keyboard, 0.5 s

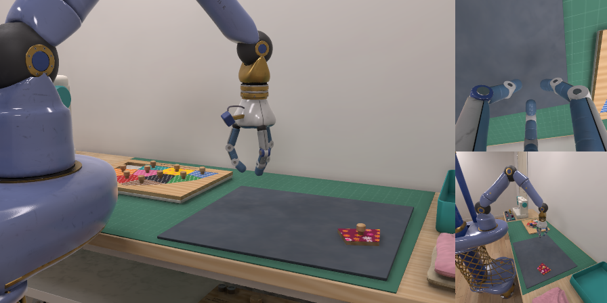R 56 254 1065, 0 100 1, -35 -1 94, 34, tips 0 -25 147, 22 12 146, -22 12 146. Base. Camera 346, 0 20 98, 100 1 0

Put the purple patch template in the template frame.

> d69 f3 s79
